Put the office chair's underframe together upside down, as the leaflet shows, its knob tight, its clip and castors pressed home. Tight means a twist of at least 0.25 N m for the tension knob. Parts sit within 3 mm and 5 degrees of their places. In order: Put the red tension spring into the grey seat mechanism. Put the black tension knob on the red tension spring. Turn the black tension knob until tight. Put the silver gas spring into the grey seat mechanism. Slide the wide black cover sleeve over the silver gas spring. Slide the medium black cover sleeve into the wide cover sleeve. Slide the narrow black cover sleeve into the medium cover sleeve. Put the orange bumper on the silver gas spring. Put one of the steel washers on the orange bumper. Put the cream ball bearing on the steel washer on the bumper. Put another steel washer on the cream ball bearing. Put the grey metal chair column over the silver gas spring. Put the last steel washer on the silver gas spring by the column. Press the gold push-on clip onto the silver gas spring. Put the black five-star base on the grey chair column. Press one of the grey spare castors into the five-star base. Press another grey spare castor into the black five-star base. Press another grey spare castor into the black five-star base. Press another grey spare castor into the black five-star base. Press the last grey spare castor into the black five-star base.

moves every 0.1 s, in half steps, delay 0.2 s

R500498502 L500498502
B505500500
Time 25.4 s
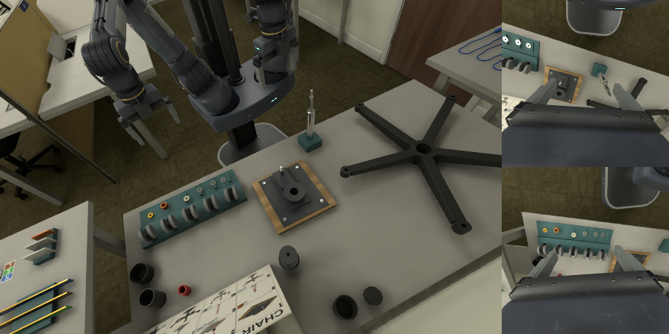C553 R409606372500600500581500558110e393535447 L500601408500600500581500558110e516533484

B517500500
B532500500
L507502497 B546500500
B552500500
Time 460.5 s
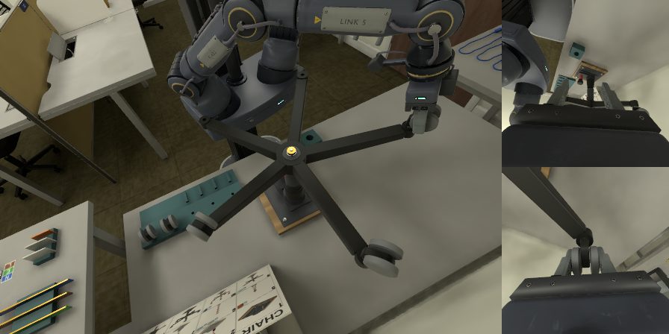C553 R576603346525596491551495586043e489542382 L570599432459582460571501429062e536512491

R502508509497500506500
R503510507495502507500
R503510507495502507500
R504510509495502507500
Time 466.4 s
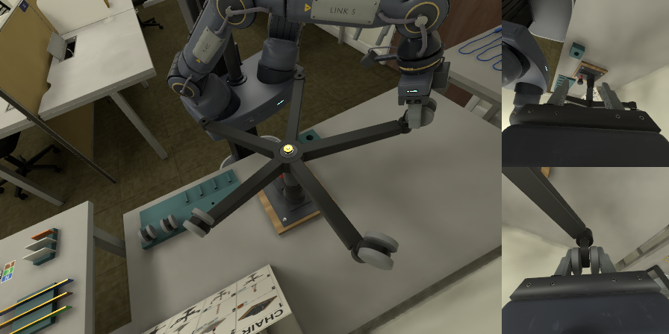C553 R574600348528595487551497586043e484536384 L570599432459582460571501429062e536512491

hold
hold
hold
hold
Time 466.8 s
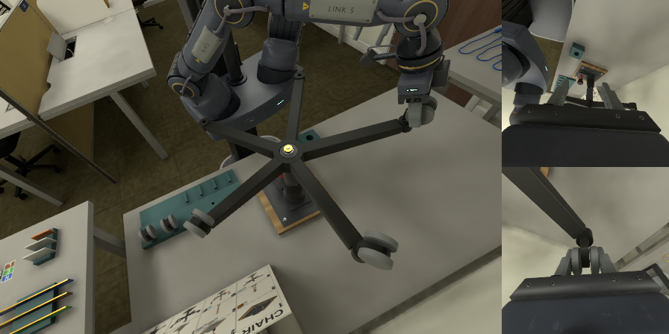C553 R574600348529595487551496586043e484535384 L570599432459582460571501429062e536512491

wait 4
R496500499
R498504498499500508500
R501510496
R503512496500500510500
R507514497500502510500
R509512498502500511500
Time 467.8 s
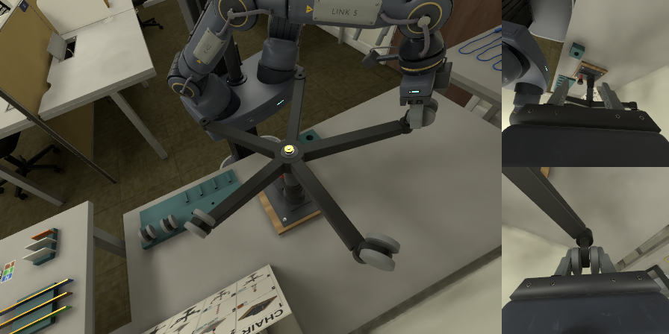C553 R575602347527596488551497586043e487539383 L570599432459582460571501429062e536512491

R509512498502500511500
R507512497
R500506498499500506500
hold
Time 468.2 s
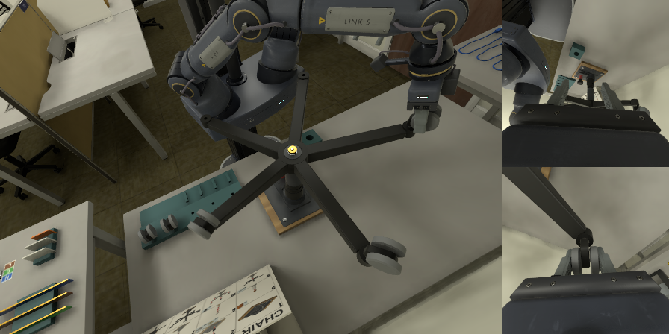C553 R578605346522597490551498586043e493546383 L570599432459582460571501429062e536512491

hold
hold
R496500499500500500517
hold
hold
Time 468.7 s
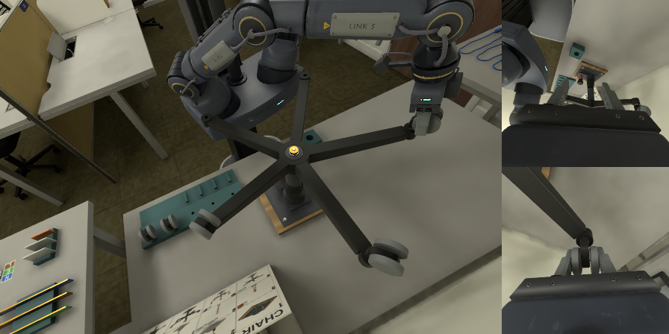C553 R578606346521597490551498586043e493547382 L570599432459582460571501429062e536512491

hold
R496500501
hold
hold
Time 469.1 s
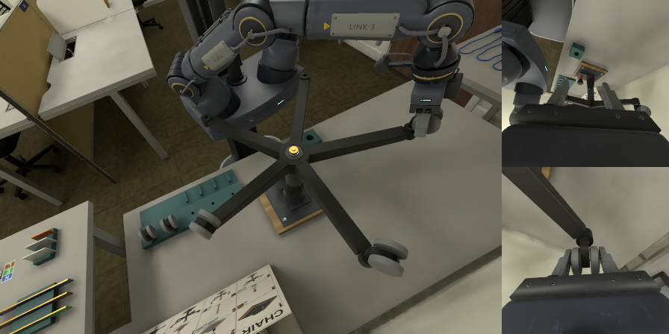C553 R578606346521597490551498586058e493547382 L570599432459582460571501429062e536512491

hold
R494474501
R489450502
R481426505
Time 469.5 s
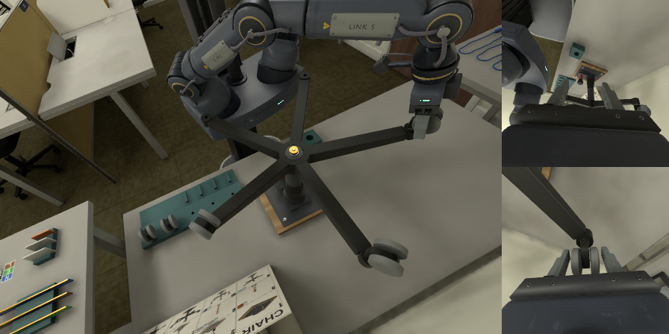C553 R578604346521597490551498586060e493546383 L570599432459582460571501429062e536512491

R471418505
R445426500500504500500
R421454496500506500503
R404472491498508500500
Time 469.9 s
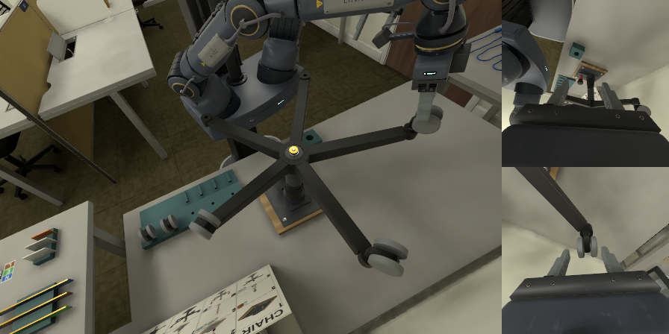C553 R571589347521597490552498585060e487538384 L570599432459582460571501429062e536512491

R401488488498510502500
R397494485500510502496
R399496486500510500500
R399496488500508500500
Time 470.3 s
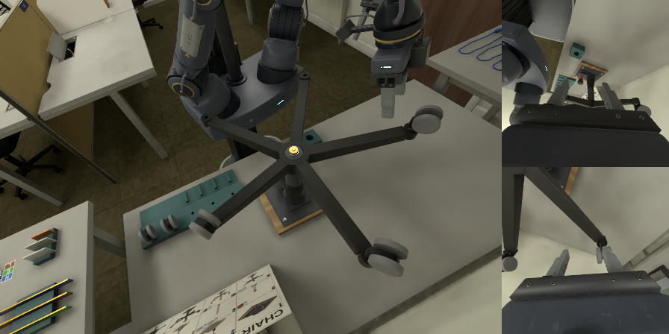C553 R551585344520597487558499582063e468523385 L570599432459582460571501429062e536512491

R399496488500508502505
R398496490500510502514
R400494490500510502500
R401494488498510500500
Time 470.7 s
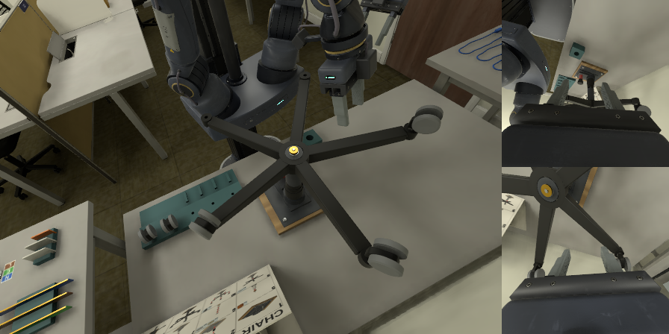C553 R529585342519597485563499578058e450515387 L570599432459582460571501429062e536512491

R401496486498510500500
R401498484500510502503
R399498484502508502489
R401498486502508502500
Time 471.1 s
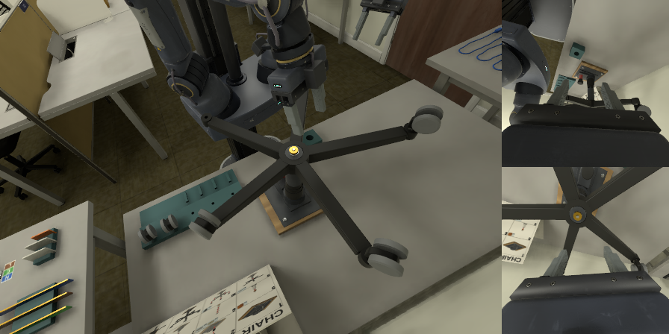C553 R508584339518597483569500573073e433511391 L569599432459582460571501429062e536512491

R401500488502510502500
R401500486502510502500
R399500484502510502500
R400502482502508502500
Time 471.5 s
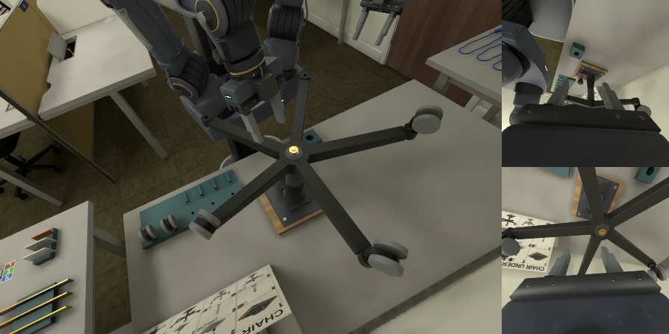C553 R487584336516597483573500568059e418511395 L569599432459582460571501429062e536512491

R400502480502508502500
R398502477502510502500
R400502480502510502500
R400500480502508502500
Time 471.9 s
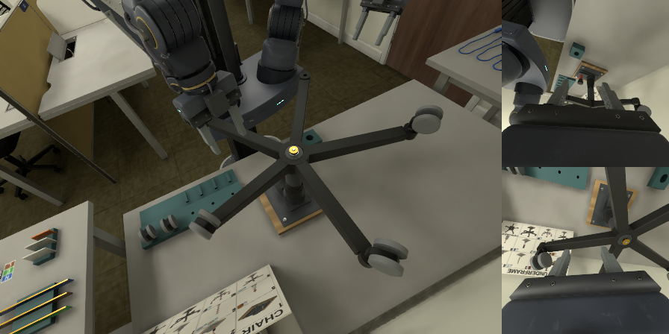C553 R466585331514598483578500563059e407512400 L569599432459582460571501429062e536512491

R402500482502508502500
R401500484502510502500
R401502484502510502500
R402512482502510502500
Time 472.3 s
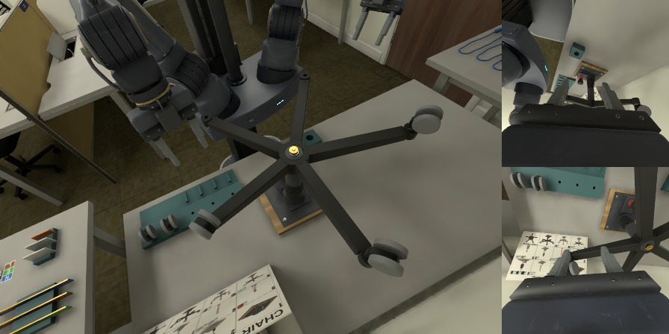C553 R444585327511598484582500558059e401513405 L569599432459582460571501429062e536512491

R406526483502508502500
R415544487502506502500
R425560488502506502500
R436572494500504500500
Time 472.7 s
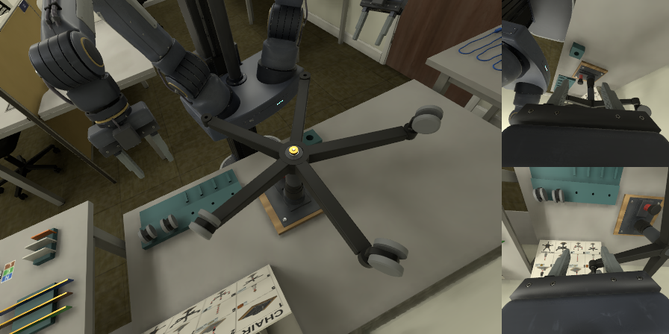C553 R424591324509598485585500553059e400513406 L569599432459582460571501429062e536512491

R443578498498504500500
R445584498
R446584496500502502500
R448580497500504500500e553504434
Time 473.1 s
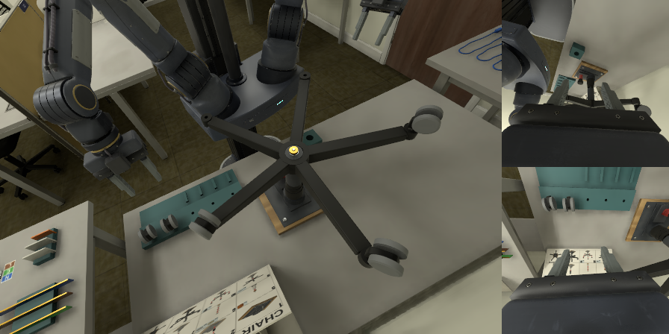C553 R411608323509598485586500550059e407512400 L569599432459582460571501429062e536512491

R449580499
R455580500498502502500
R461584503
R472582507498502500500
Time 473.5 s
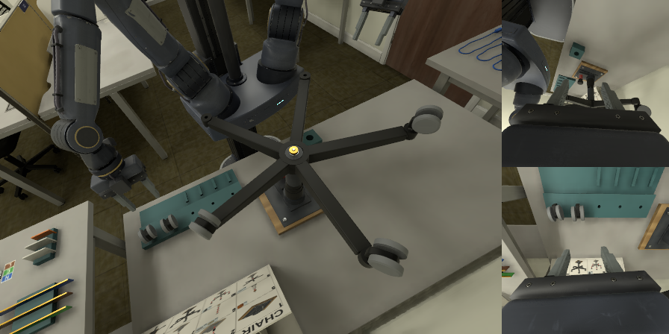C553 R400626322508598484588500548059e416515384 L569599432459582460571501429062e536512491

R478580508
R484576509496500499500
R488574512
R489572514498500498500
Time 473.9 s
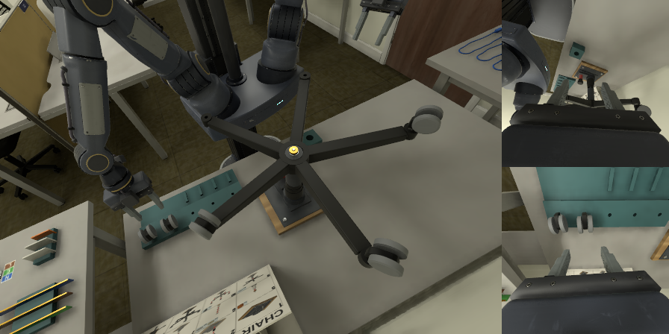C553 R395644323509598483588500548059e415522371 L569599432459582460571501429062e536512491

R494566513498500498500
R496550509496500499500
R499534508
R499516506
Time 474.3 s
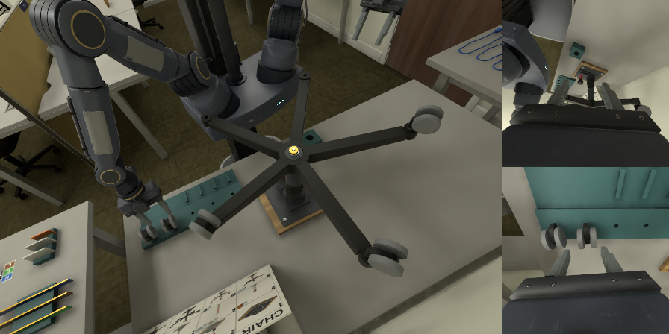C553 R394658325510598482588500548059e408530363 L569599432459582460571501429062e536512491

hold
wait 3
R502498502
R504498503
hold
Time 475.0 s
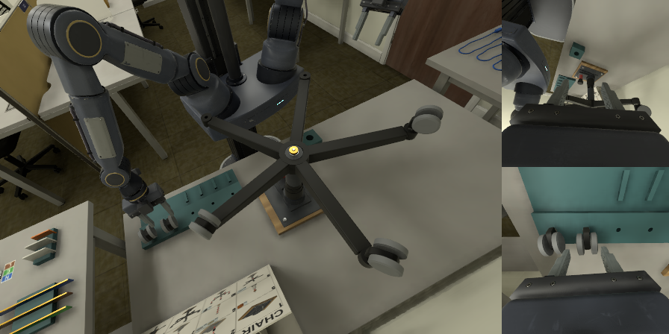C553 R394660326510598481588501548059e406531363 L569599432459582460571501429062e536512491

hold
hold
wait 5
R500508500
R500518500
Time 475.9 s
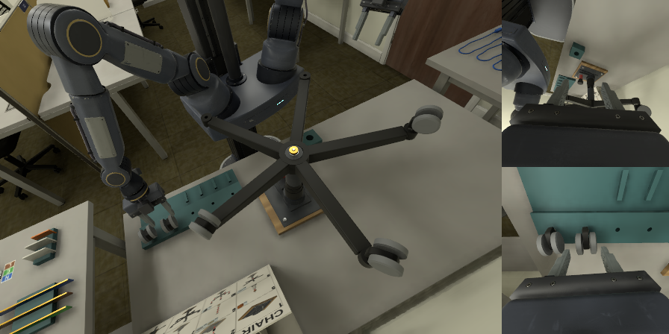C553 R394660326510598481588501548059e407531363 L569599432459582460571501429062e536512491

R502528500
R502534502500500498503
R502534502
R500530500
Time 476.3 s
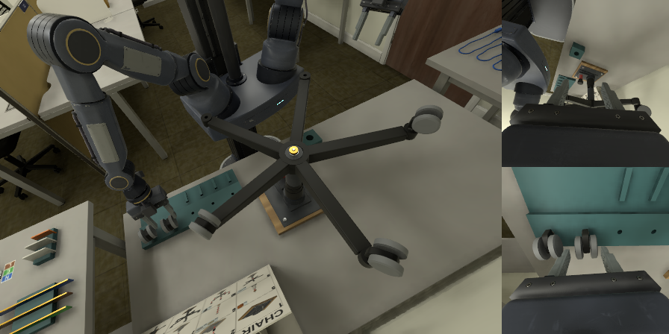C553 R395666326510598481588500548059e404535360 L569599432459582460571501429062e536512491

R500526500
R500524502500500500495
R501520504
R502512502
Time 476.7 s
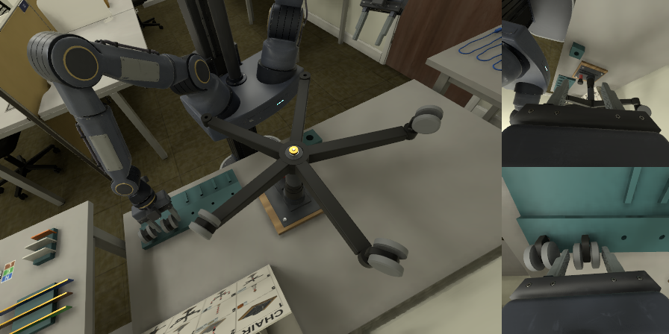C553 R395672326510598482588500548062e400540357 L569599432459582460571501429062e536512491

R500504502e503504494
R500500502
hold
hold
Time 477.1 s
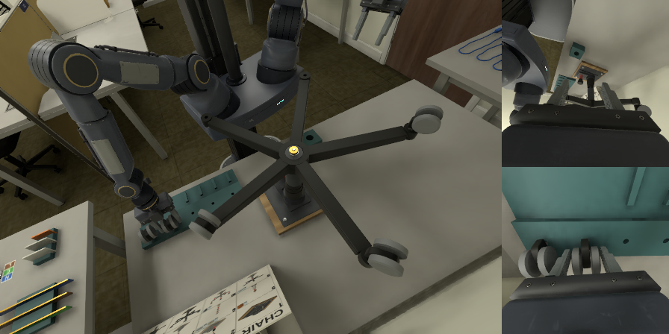C553 R395674326511598482588500548057e400542356 L569599432459582460571501429062e536511491

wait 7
R500498502500500500460
R500498502500500500460
R500498502500500500460
R500498502500500500460
R500500502500500500490
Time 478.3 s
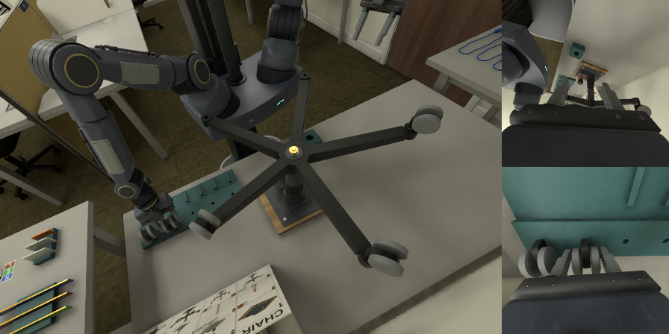C553 R395674326511598482588499548044e400542356 L569599432459582460571501429062e536511491

R500500502500500500490
R500500502500500500490
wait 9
R500488502
R500474502
R500460500
R502450500
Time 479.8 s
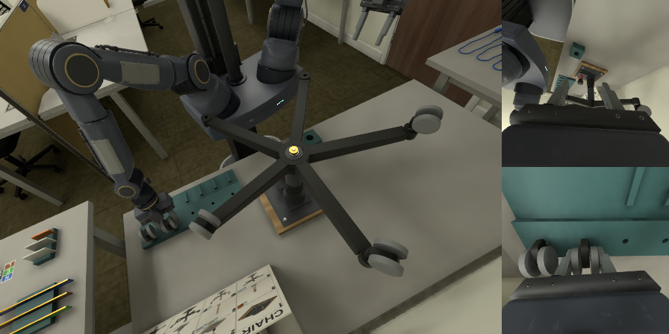C553 R395673326511598482588499548043e401540356 L569599432459582460571501429062e536512491

R506440499
R513432496
R521420496
R527412495
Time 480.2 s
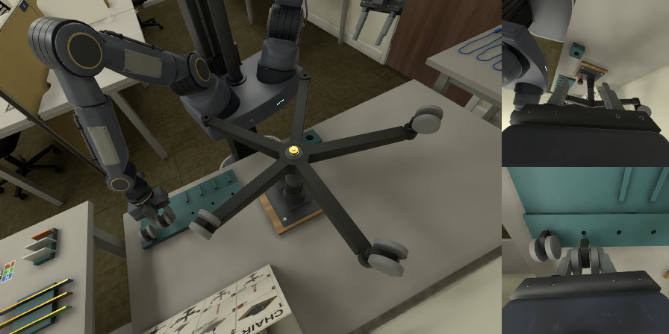C553 R396662326510598482588499548043e408531362 L569599432459582460571501429062e536512491

R533408496500498500500
R539406499
R544412506500498500500
R547416509500496500500
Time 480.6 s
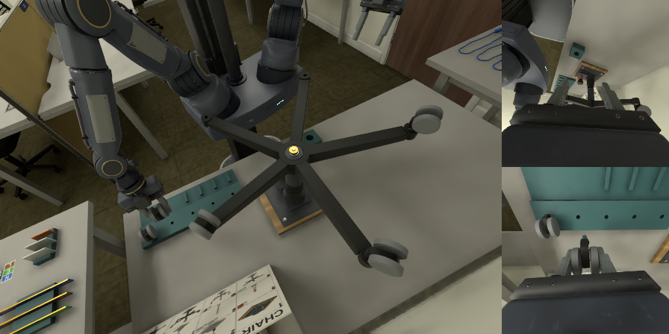C553 R402643324510598482587500549043e416519376 L569599432459582460571501429062e536511491

R551416509500494500500
R551416511500494500500
R552412514500494500500
R552414514500494500500
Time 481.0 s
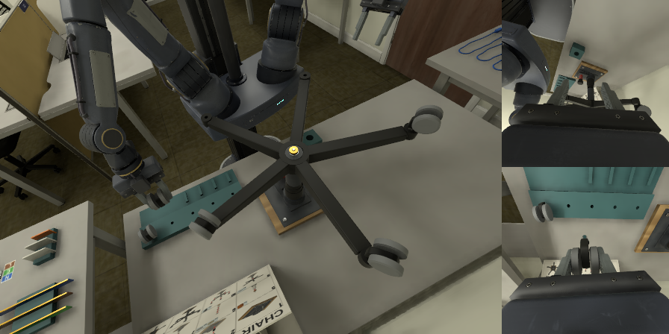C553 R413624326511598482586500551043e412512395 L569599432459582460571501429062e536511491

R550416515500494500500
R550418515500494500500e440518538
R554420518500494500500
R559424523500494500500
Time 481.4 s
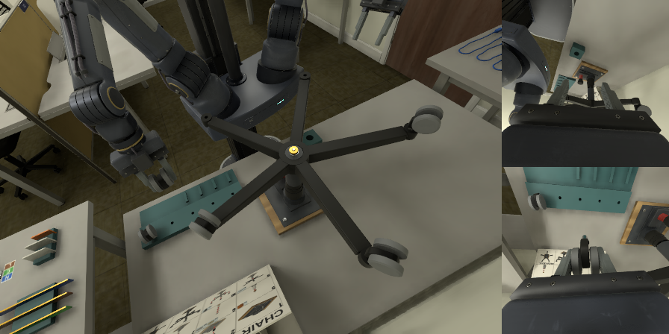C553 R424606329511598482584500555043e396514407 L569599432459582460571501429062e536511491

R565438532502492500500
R574448542500490500500
R577466549500490500500
R577478555500490498500
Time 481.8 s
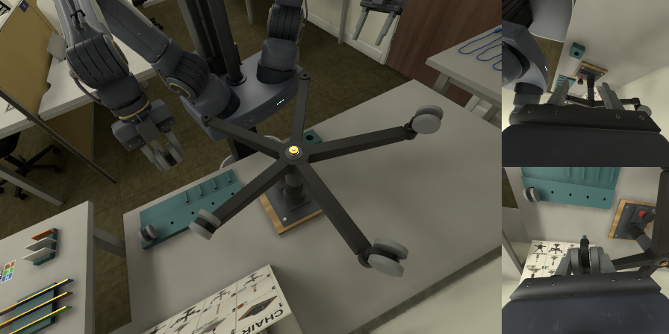C553 R437591334511598483580501559043e391517410 L569599432459582460571501429062e536512491

R581486559502490498500
R580488563502490500500
R578488561500492500500
R577490559500492498500
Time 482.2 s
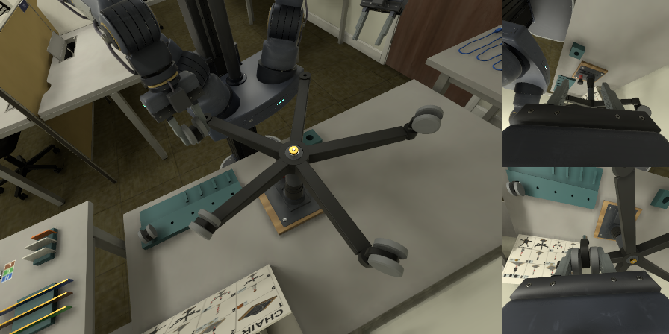C553 R454587346513598484576501565043e391517408 L569599432459582460571501429062e536512491

R579492559500490498500
R581490559500490500500
R580490563502490500500
R578490565502490498500
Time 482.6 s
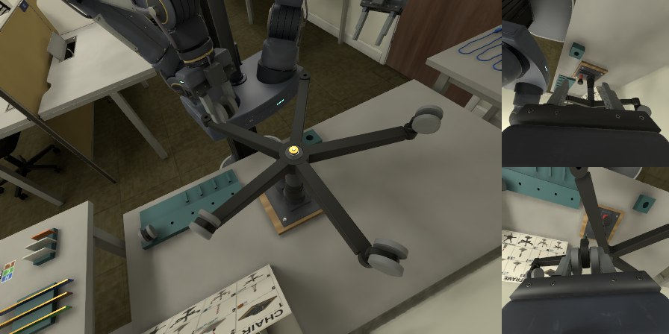C553 R472585358514598484572501570043e397515404 L569599432459582460571501429062e536512491

R571494566500490498500
R567498565502490498500
R565502565502490498500
R563506564502492500500
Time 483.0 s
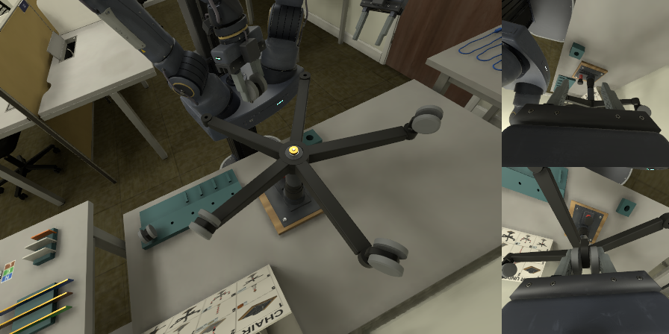C553 R488583372514598486566501575043e407512400 L569599432459582460571501429062e536512491

R561508566502492500500
R561508566502490498500
R561508566502490498500e562492505
R560508564504490501500
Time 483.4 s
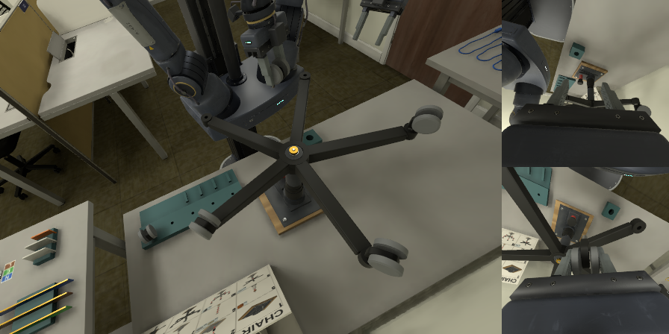C553 R503585386515598489561500579043e419510398 L570599432459582460571501429062e536512491

R559506566504490501500
R558506563502492498500
R554512561502492498500
R544518551502492498500
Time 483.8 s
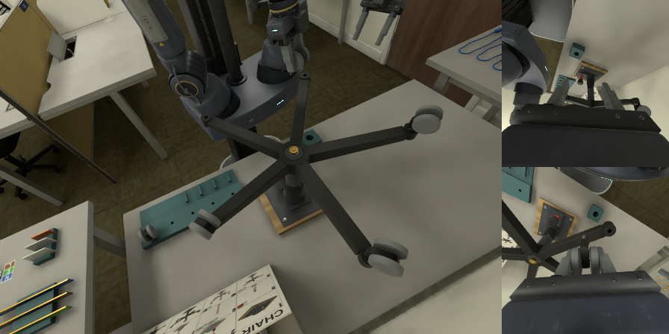C553 R516587400515599492556499583043e433509400 L570599432459582460571501429062e536512491

R525526529
R510530512
R498526502
R496518499500500500500
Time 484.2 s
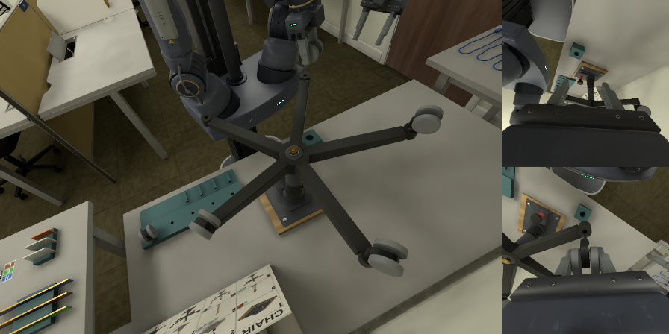C553 R525591408516599493552497585043e441509401 L570599432459582460571501429062e536512491

hold
hold
hold
hold
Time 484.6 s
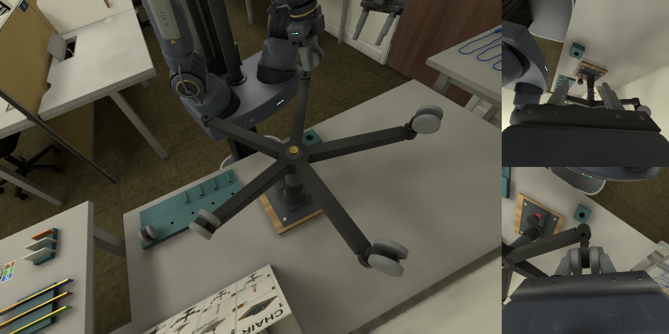C553 R525595408516599493552497585043e443509401 L570599432459582460571501429062e536512491

hold
R494498499
hold
hold
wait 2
